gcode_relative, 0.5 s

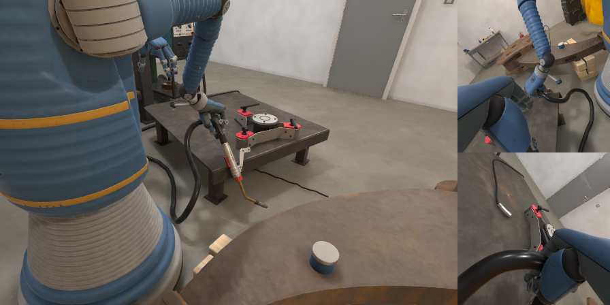R 686 9 143, 12 -32 -94, 98 19 6, 0, tips 26 64 196, 41 78 199, 9 77 198, -19 69 90. L 590 373 426, -1 -1 -100, -29 96 0, 154, tips 26 17 196, 37 -167 198, 7 -168 200, -22 -169 194. Camera -244 -802 744, 68 53 -50, 63 -77 4

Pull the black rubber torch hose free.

T1 G91 G1 X-0.4 Y19.7 Z-7.3 A2.4 B0.8 C0.3 S0.0
T2 G91 G1 X-0.3 Y0.1 Z0.0
